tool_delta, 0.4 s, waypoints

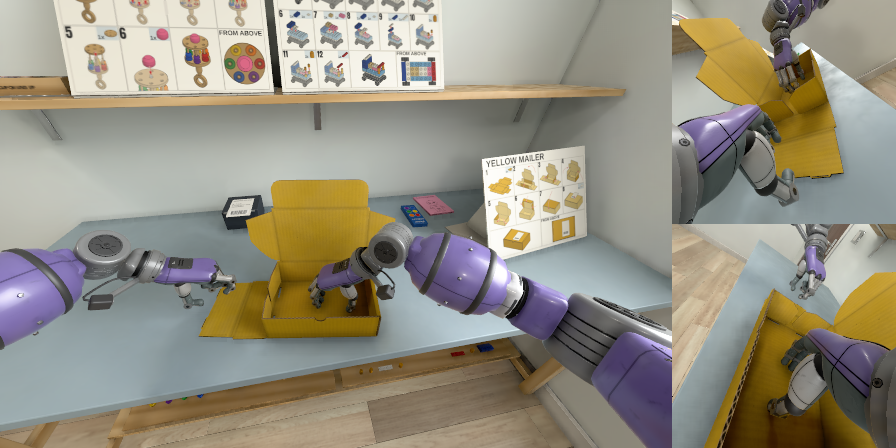R -4 461 320, 0 100 0, -98 0 22, 56, tips 15 12 124, 21 85 125, 4 82 125, -13 83 121. L -278 445 324, 16 99 6, -91 17 -38, 29, tips 16 -16 108, 16 -75 108, 6 -43 74, -10 -40 66. Base. Head -6 35. Camera 478, 0 58 82, 100 0 0

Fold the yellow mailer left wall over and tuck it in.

R500497511502501500501t500500501i500500501m500499501r500499500 L490511512505503523497t501497498i500501500m500499499r500500501 B500500500
